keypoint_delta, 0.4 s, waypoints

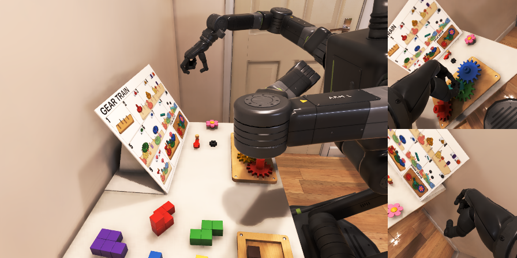R -7 292 981, 0 100 -1, -97 0 -24, 29, tips 16 17 107, 16 77 108, 6 44 74, -10 40 66, -21 39 60. L 192 396 652, 1 100 0, 94 -1 -35, 10, tips 15 -28 124, 15 -62 125, 7 -45 63, -10 -42 56, -22 -42 51. Base. Camera 1235, -2 50 86, 100 4 0

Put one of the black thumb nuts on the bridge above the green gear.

R500500500t500500500i500500500m500500500r500500499l500500500 L498506500492500504512500497t502480494i503518493m500500500r500500501l501501501 B500500500
